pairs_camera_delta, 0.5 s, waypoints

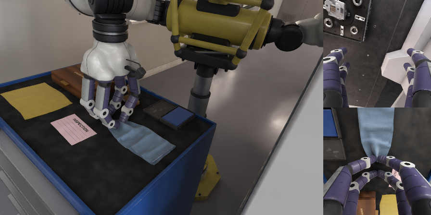R -149 28 660, -10 84 54, -61 37 -70, 1, tips 29 -14 233, 29 12 232, -29 10 232, -29 -10 231. L 868 99 540, -10 84 54, -91 -30 29, 202, tips 29 117 235, 29 -117 234, -29 -117 234, -29 117 234. Camera 417, 10 -84 -54

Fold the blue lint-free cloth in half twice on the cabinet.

R: position x=+0 y=+1 z=+1 rotation rx=+0.1 ry=-0.1 rz=+0.1 grip=+25 thumb thumb_x=+0 thumb_y=-11 thumb_z=+2 index index_x=+0 index_y=+13 index_z=+4 middle middle_x=+0 middle_y=+12 middle_z=+3 ring ring_x=+0 ring_y=-12 ring_z=+3 | L: position x=+0 y=+0 z=+0
